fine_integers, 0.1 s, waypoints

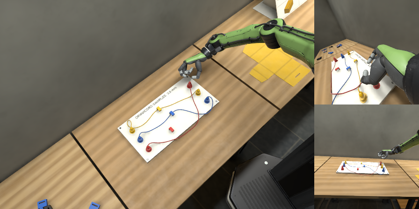R 304 -606 104, 51 59 -63, 80 -59 10, 14, tips 17 27 107, 17 68 107, 7 44 74, -10 40 66. Base. Camera 684 17 1104, -16 -48 -86, -91 41 -6
30394,-60564,10355,-22813,-12205,-11541,1405,1748,2672,10658,1734,6795,10746,661,4358,7373,-998,4033,6590,0,0,0

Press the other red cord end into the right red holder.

33344,-58941,11701,-22488,-14157,-11105,1419,1746,2680,10656,1712,6810,10739,662,4359,7385,-997,4052,6615,-26,0,-2
